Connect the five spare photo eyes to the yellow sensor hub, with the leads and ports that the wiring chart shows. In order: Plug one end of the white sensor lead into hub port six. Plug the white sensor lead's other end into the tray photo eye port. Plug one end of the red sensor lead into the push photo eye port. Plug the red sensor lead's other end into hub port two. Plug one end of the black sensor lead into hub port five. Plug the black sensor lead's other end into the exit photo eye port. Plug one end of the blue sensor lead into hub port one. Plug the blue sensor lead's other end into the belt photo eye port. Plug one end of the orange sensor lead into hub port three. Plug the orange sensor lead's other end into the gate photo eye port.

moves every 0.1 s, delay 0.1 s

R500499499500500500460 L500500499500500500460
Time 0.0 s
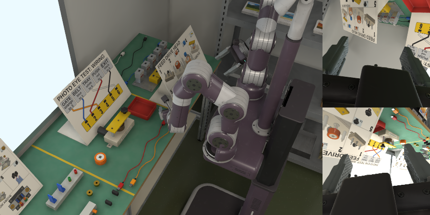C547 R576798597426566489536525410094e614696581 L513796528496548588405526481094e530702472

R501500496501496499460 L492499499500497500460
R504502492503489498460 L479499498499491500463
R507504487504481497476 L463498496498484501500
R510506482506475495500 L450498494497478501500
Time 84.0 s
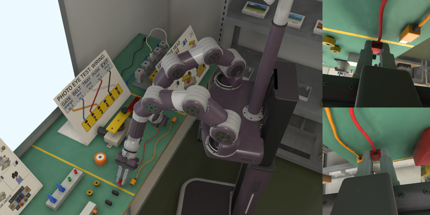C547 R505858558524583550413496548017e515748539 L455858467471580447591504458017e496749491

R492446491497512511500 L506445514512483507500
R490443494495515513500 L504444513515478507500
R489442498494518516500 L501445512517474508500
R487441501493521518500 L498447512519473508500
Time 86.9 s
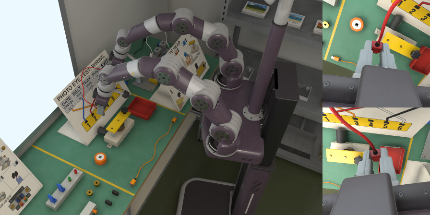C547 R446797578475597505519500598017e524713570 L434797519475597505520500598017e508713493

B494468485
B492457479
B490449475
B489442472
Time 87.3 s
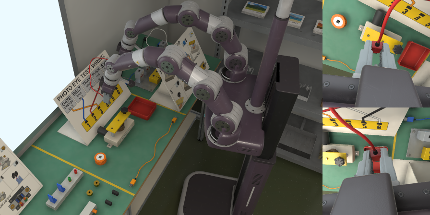C547 R455797600475597507524500597017e531713584 L440797541475597507524500597017e512713508

B488437470
B487434468
B487434467
B487435468
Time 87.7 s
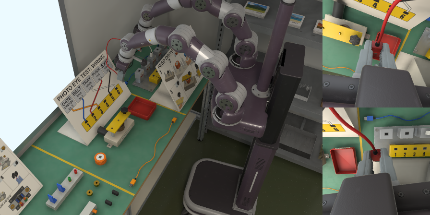C547 R474797637476597509533500594017e548713613 L454797579476597509533500594017e522713539

B488438470
B489443472
B490451475
B492459480
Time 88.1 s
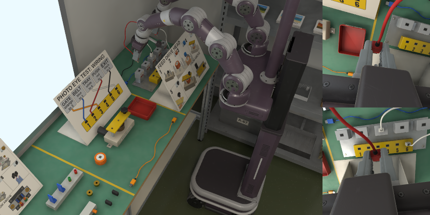C547 R496797671476597510541500591017e567713641 L471796615476597510541500591017e535713569

B494468485
B496479490
B498490495
hold
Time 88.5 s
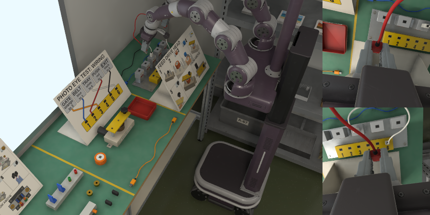C547 R507797685477597511545500590017e579714655 L480797631477597511545500589017e543713585

hold
hold
hold
hold
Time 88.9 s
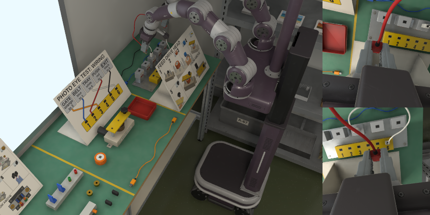C547 R506797684477597512545500590017e579714655 L479797630477597512545500589017e543713586

hold
hold
hold
hold
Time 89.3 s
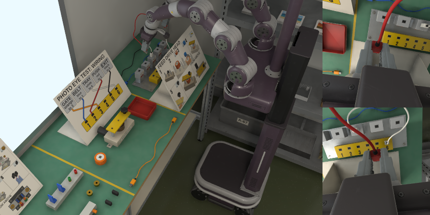C547 R506797685477597512545500589017e579713655 L479797631477597512545500589017e543713586

hold
hold
R512499494499500498500
R523502488498500496500
R532509484497501494500
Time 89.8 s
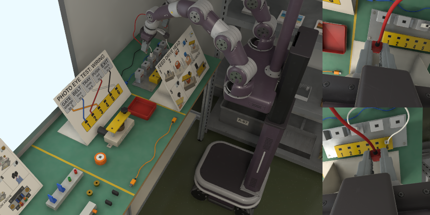C547 R508797684478597511545500589017e580713655 L479797630477597512545500589017e543713586

R535520483496501492500
R523537488497500494500
R505550497498500497500
R486551507
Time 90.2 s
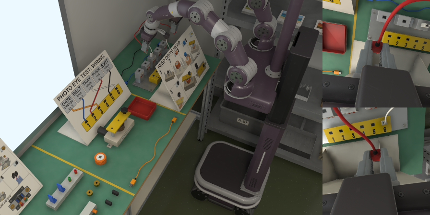C547 R520806678486599507545500589017e582712654 L479796630477597512545500589017e543713586

R472541515
R460523521
R454508524
R458507522503500506500
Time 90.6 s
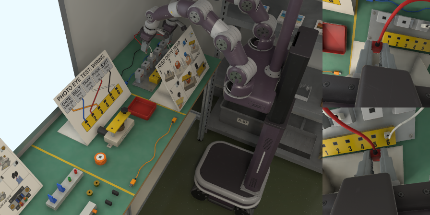C547 R509823684489599506545500589017e571728659 L479797631477597512545500589017e543713586

R468513517506500512500
R481519510508500515500
R491521504507500514500
R497518501505500510500
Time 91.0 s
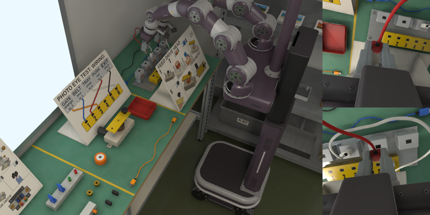C547 R495829691477597512545500589017e566740662 L479797631477597512545500589017e543713586

R499511500503500507500
R500505500
hold
hold
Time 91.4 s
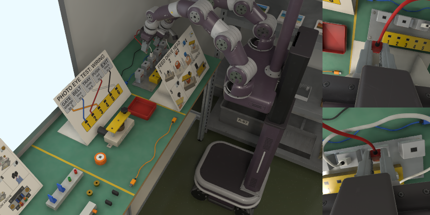C547 R494835691467593517546501589017e566741661 L479797630477597512545500589017e543713586

hold
R501505500
R500511501
R500511501
R500507501
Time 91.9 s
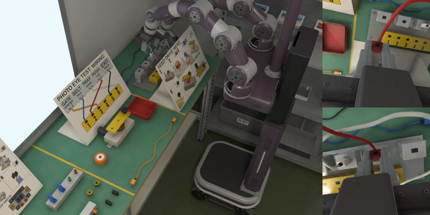C547 R494838692467593516546500589017e566743662 L479797630477597512545500589017e543713586

R502504501
R502501502
R502500502
R503500503501500500500
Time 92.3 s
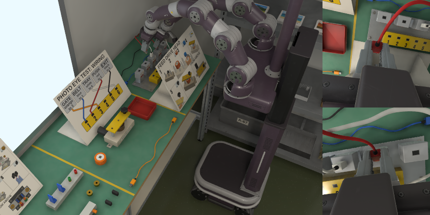C547 R494840692466593516545501589017e565745662 L479797630477597512545500589017e543713586

R502502501
R501503499
R503506497
R505507496
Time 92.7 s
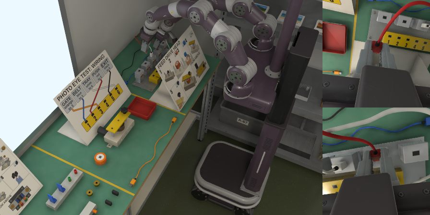C547 R494841692466592517546500589017e565745662 L479797630477597512545500589017e543713586

R507506496
R509505495499500498500
R511504494
R512503493498500496500
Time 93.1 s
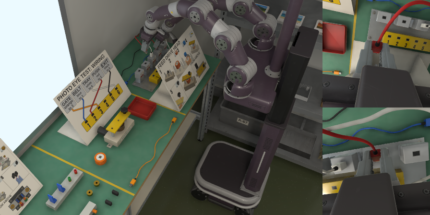C547 R494841692464591518546500589017e566745662 L479797631477597512545500589017e543713586

R513503493498500495500
R513503493497500495500
R513503493497500495500
R511504494497500495500
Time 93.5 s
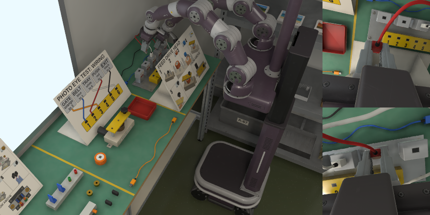C547 R496840691465592518545500589018e566743662 L479797630477597512545500589017e543713585

R509504495498500495500
R508503496498500495500
hold
hold
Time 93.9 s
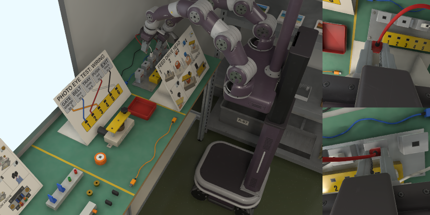C547 R498840690469594516545500589017e566742661 L479797630477597512545500589017e543713586

hold
hold
hold
R503502499498500497500
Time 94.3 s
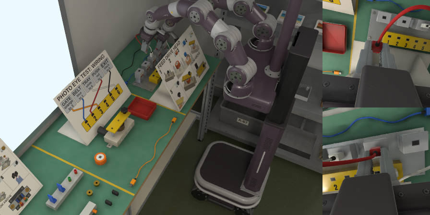C547 R498840690470594516545500589017e566742661 L479797630477597512545500589017e543713585

R501503500498500496500
R502505499498501496500
R503508498
R504510498501500501500
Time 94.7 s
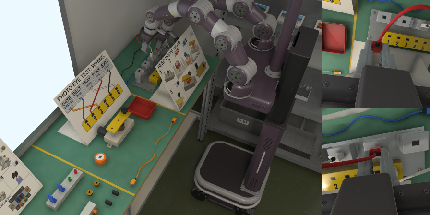C547 R498841690473595514546500589017e565744662 L479797630477597512545500589017e543713586

R505511498502500503500
R506511497501500503500
R505507497501500502500
R503504498500500499500
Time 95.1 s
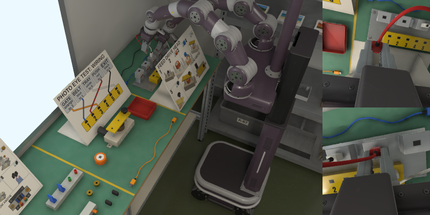C547 R498842690467593517546500589017e566744661 L479797630477597512545500589017e543713586

R501501499498500496500
R501500500
R501500499499500498500
hold
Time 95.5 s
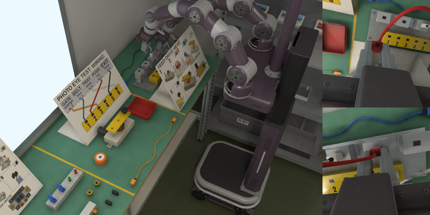C547 R498842690469594516546500589017e566744661 L479797631477597512545500589017e543713586

hold
R501499500
R501498501
hold
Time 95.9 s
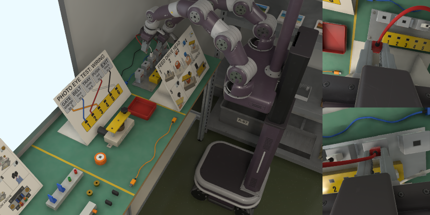C547 R498842690470594516546500589017e566744662 L479797630477597512545500589017e543713586

R500498500500500500515
hold
R501498500
hold
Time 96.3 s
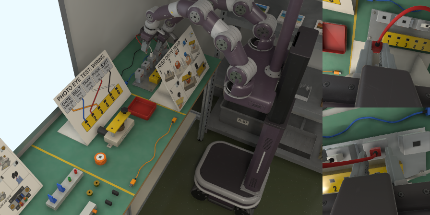C547 R498842690470594515546500589032e566744662 L479797630477597512545500589017e543713586

R501497500
R502487499499500497500
R503476497497500493500
R505463496494500489500
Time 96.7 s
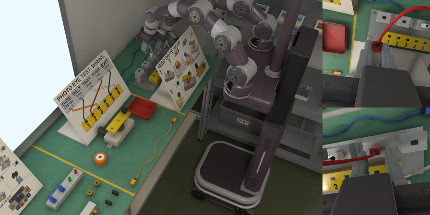C547 R498839690472595514546500589032e566743662 L479797630477597512545500589017e543713586

R511456494493500488500 L501500501
R527464486495500490500 L500504508
R542477477497500494500 L499509518501500501500
R548477474 L498515529501500502500
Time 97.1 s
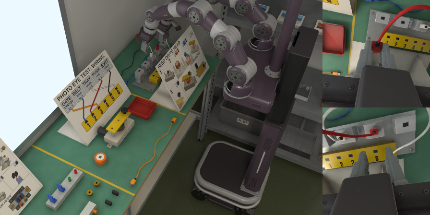C547 R506824686486599507546500589032e568733661 L479798633477597511545500589017e543714587

R543468478499500498500 L497520537501500503500
R530455486500498498500 L496525543501500503500
R518447494501495497508 L496529545502500503500
R510455504505486495500 L499536539
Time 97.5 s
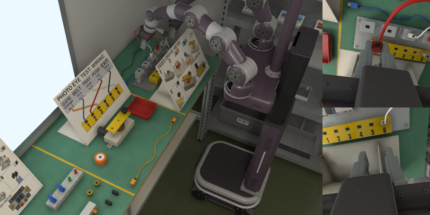C547 R521809679487599507544499590032e580715655 L477807649475596512544501590017e540726596

R506468513509477493500 L504543530501500501500
R503483518512471492500 L510548519500500499500
R501493520513470492500 L515549509500501498500
R501498519512472493500 L519547499500501497500
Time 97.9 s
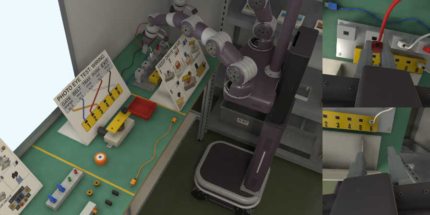C547 R522798685491598517511484598040e585708653 L479826660475596512544501590017e538744606

R500499516511475494500 L521540492499500498500
R501499513509479495500 L520533490499500498500
R501498510508483496500 L516525491499500498500
R500498508506488497500 L512517493
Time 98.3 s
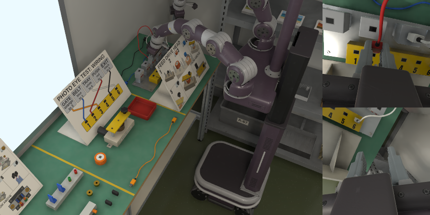C547 R522798692491596528476471593040e584709654 L487842658479597510545500589017e539751608

R500499505504493498500 L508511495
R500499502502497499500
L502501498
hold
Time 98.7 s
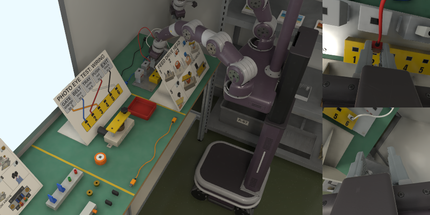C547 R522797694491594531466467588040e584709654 L490847657479597510545500589017e540752608

hold
hold
hold
R501499498
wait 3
L505502497
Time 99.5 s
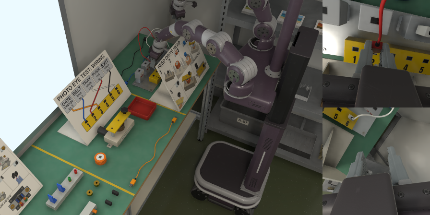C547 R522797694491594532466467588040e584709654 L490847657479597510545500589017e540752608

L509505495500501500500
L508506495
L505504498
L503505499
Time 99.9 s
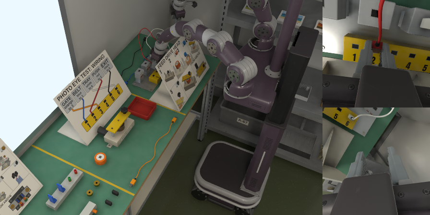C547 R522797694491594532466467588040e584709654 L492849656479597510545500589017e541751608

L501506499
L501504500
L502501501
L503500502
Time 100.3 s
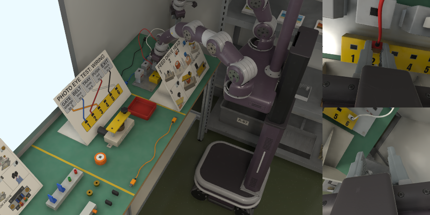C547 R522797694491594532466467588040e584709654 L493851656480597510545500589017e541753608

L503500502
L502501501
L501502499
L502505497
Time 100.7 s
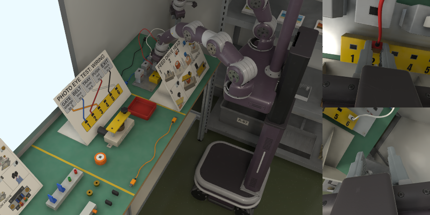C547 R522797693491594532466467588040e584709654 L493852656479597510545501589017e541754609

L505506496
L507505495
L509503494499500498500
L511501494498500495500
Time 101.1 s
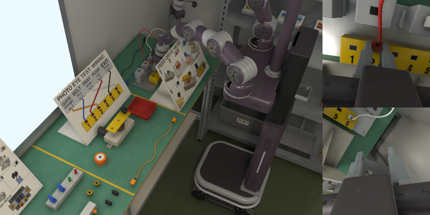C547 R522798694491594532466467588040e584709654 L493852656477597512545500589017e541753608

L513500493496500494500
L513500492496500493500
L513500492496500492500
L511501493495500490500
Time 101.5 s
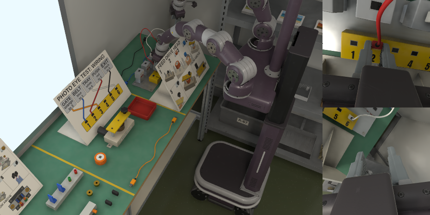C547 R522797694491594532466467588040e584709653 L494851655482598509545500589018e541752608

L510502494495500490500
L509503495495500490500
L509503495495500490500
R501499499 L508503495
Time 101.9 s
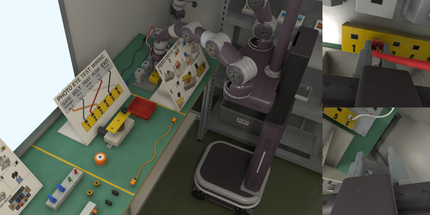C547 R522797694491594532466467588040e584709654 L496850654493600503545500589017e540755608

hold
hold
hold
L503505497500500500500
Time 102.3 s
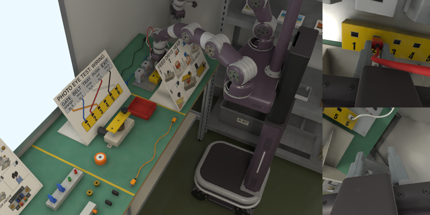C547 R522797694491594532466467588040e584709654 L497850654496600502545500589017e539756608

L501506497502500503500
L502509497502500503500
L503509497
L503510497500500502500
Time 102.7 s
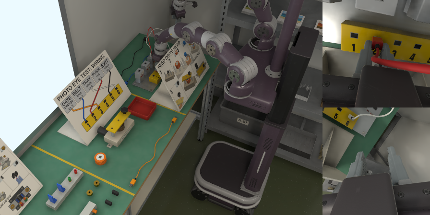C547 R522797694491594532466467588040e584709654 L497851653492600505545500589017e540755608

L504511496501500503500
L505511496502500503500
L505510496501500503500
L502504497499500499500
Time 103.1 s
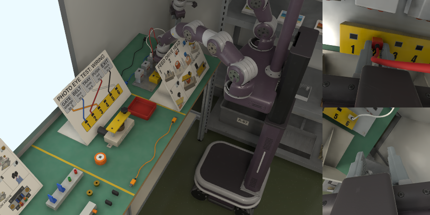C547 R522798694491594532466467588040e583710654 L498853653485599508545500589017e541753608

L500500498498500496500
L500500499498500496500
hold
hold
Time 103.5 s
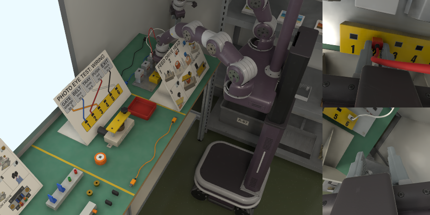C547 R522798694491594532466467588040e584709654 L497853653489599506545500589017e540754608

hold
hold
L500500498
L500499499
L500497499
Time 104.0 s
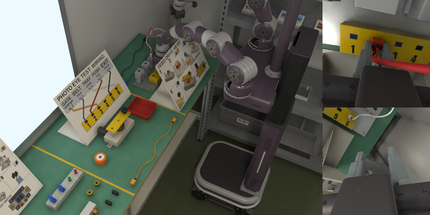C547 R522797694491594532466467588040e584709654 L497853653489599506545500589017e540754608

hold
L500497499500500501515
hold
L501499498500500500500
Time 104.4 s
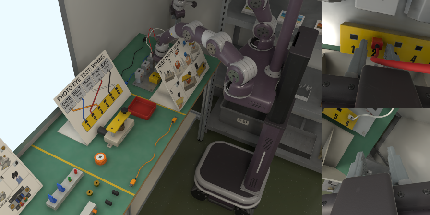C547 R522797694491594532466467588040e584709654 L497853653488599506545500589032e540754608

hold
R500499500500499500500 L499498500
R499499502503494498500 L492491504501500502500
R498499506506488495500 L483482508502500504500
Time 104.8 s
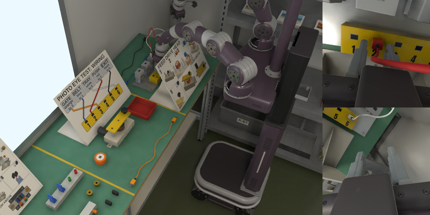C547 R522797694491594532465467588040e584709654 L496852654488599506545500589032e540754608

R496500510509482493500 L473472513503500506500
R494500513511477491500 L467462516504500508500
R493500515513473490500 L470453514503500507500
R492499516514470489500 L480445510503500506500
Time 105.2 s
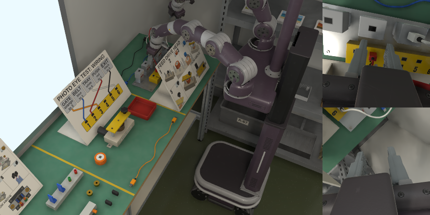C547 R520798699491590542438462569040e582711654 L485839659479597510546500589032e539752608

R493499516514470488500 L502447499
R493498516515470489500 L525455487
R492498516515470489500 L543470477
R492499516514470489500 L551479473
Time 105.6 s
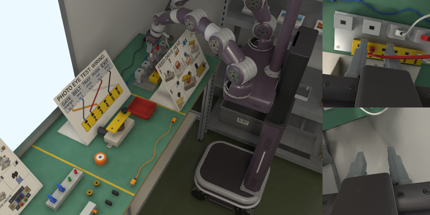C547 R516798707484583554410465527040e580713654 L488819658475596513546500589032e542736605

R492500514513472490500 L543470476
R492499513513475491500 L528455481497502499508
R493499510511479492500 L508455480492511501500
R495500508508483494500 L491466475486520502500
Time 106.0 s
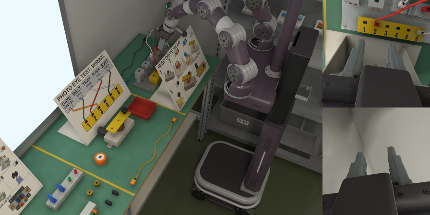C547 R512798713473575561404478485040e580715656 L503804649474596512548502588040e554715597

R496500505506488496500 L478483471482526503500
R497499503504492498500 L472496471481529504500
R499498501502496499500 L470502471480530505500
L471502471480531505500
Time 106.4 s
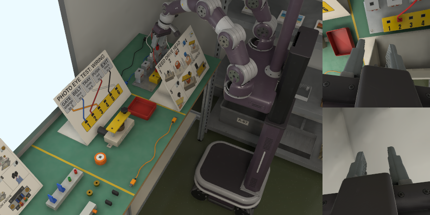C547 R510798715468572561406485468040e580716657 L493798638471596499576524560040e552712593

L471502471481530505500
L471502471481530506500
L472502473482529506500
L474502476484526505500
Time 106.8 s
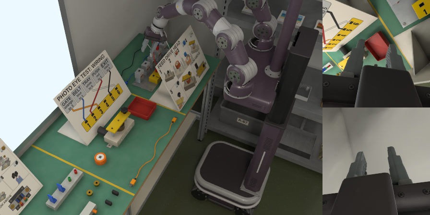C547 R510798715468572561407486467040e581715657 L480799626460591488590541513040e548714592

L478501480486521504500
L482501484488517503500
L488501489492513503500
L493500492495508502500
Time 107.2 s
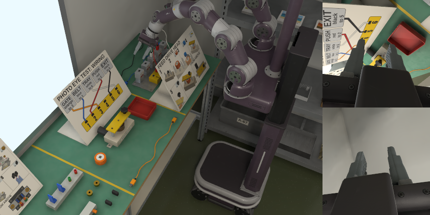C547 R510798715468572561407486468040e581716657 L471799619452586484587545479040e545715590

L497499495497504501500
hold
hold
hold
hold
